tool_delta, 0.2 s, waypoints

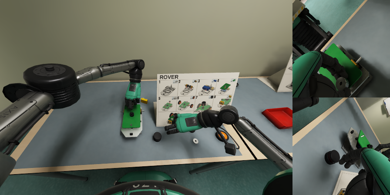R 154 458 206, -7 96 27, -99 -5 -9, 80, tips 15 -1 124, 24 94 125, 6 94 126, -10 40 66, -21 39 60. L -82 444 357, 1 100 0, 21 0 98, 18, tips 16 -30 124, 23 -62 125, 7 -65 125, -10 -43 56, -22 -42 51. Base. Head -2 42. Camera 1340, 0 73 68, 100 0 0

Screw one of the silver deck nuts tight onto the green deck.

R500499500500500500500t500500500i500500500m500500500r500500499l500500500 L497499500500500499486t499498500i500501500m500502500r500500500l500500500 B500500500
